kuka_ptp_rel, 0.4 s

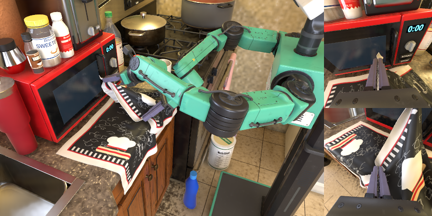R joints 99 -8 -106 66 -118 45 62, 535 220 16, 65 41 -64, 53 -85 0, 3. L joints 108 55 -103 81 -113 34 36, 688 226 157, 90 -9 -43, -10 -99 0, 3. Torso joints 708. Camera 202 842 622, 31 -72 -62, -92 -39 0

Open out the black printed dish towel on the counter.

R: PTP_REL {A1 2.21, A2 1.79, A3 0.25, A4 4.74, A5 -2.06, A6 1.11, A7 3.66}
R: GRIP(5.5)
L: PTP_REL {A1 0.11, A2 0.16, A3 0.01, A4 0.30, A5 -0.16, A6 0.11, A7 0.18}
L: GRIP(5.9)
